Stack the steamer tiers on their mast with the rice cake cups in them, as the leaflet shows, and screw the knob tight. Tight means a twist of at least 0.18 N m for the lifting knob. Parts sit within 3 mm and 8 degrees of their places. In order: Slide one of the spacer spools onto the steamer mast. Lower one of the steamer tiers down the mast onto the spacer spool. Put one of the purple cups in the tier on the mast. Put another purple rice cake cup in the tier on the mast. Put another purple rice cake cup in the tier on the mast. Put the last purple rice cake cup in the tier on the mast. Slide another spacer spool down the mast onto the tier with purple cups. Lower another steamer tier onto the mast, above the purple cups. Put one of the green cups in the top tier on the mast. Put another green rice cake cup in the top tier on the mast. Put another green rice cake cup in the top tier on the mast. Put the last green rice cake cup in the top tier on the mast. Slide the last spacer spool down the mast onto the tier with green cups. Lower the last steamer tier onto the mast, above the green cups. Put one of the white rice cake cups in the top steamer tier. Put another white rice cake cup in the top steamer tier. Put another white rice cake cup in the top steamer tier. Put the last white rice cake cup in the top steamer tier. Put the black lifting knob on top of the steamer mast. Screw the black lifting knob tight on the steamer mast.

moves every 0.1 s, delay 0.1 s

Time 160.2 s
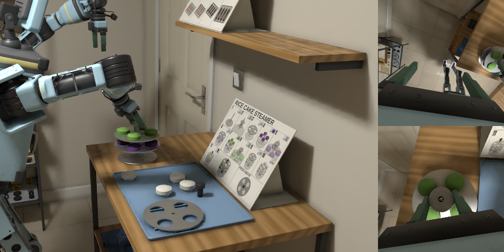C519 R451652685541584536566500425055e447579595 L397589773500600500548500412110e329570779

hold
hold
hold
R499499499
R497492497
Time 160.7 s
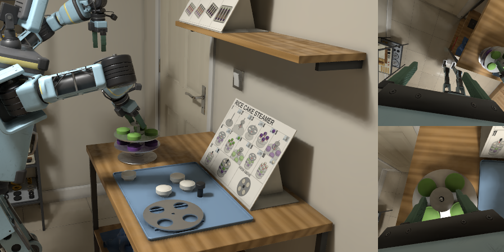C519 R451652685541584536566500425071e447579595 L397589773500600500548500412110e329570779

R496484494500500500481
R498482482499501502500
R501486467497502503500
R506496456496502504500e494498459
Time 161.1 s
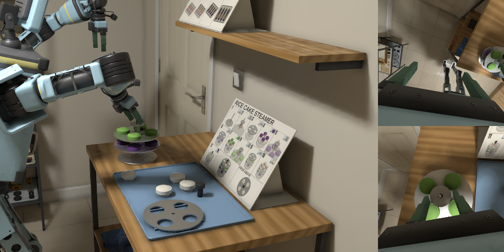C519 R450646679540585535565500424052e445575586 L397590773500600500548500412110e329570779

R510506451496503505500e493504454
R512512449496503506500e491509452
R512514449496503506500e488510454
R513514450496504505500
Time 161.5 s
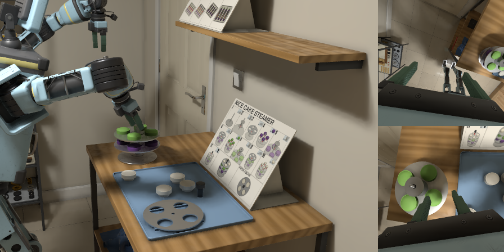C519 R455649658535589528562500422052e441579566 L397590773500600500548500412110e329570779

R513514450496504505500
R513517450495503506500
R514515451495503505500e482524462
R514515451496504505500e480523465
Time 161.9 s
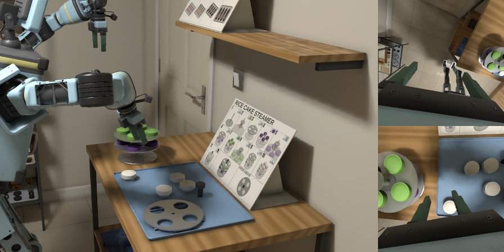C519 R460654639530593522559500419052e436584552 L397590773500600500548500412110e329570779

R514515450496504505500
R515514450496504505500
R514515451496504506500
R514515451496503506500
